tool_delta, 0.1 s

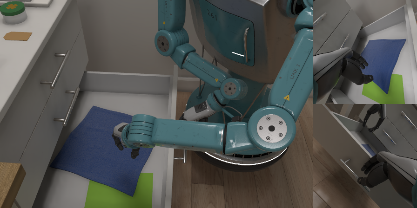R 112 833 689, -11 99 -1, -99 -11 -8, 22, tips 15 29 124, 21 67 125, 5 66 126. L -89 758 563, 0 100 0, 64 0 -77, 33, tips 15 -23 125, 21 -71 125, 4 -71 126. Camera 1227, 0 71 71, 100 1 0

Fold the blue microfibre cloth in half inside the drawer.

R500511460516500498499t500500500i500498500m500499500 L496500514500500490501t500500500i500500500m500500500
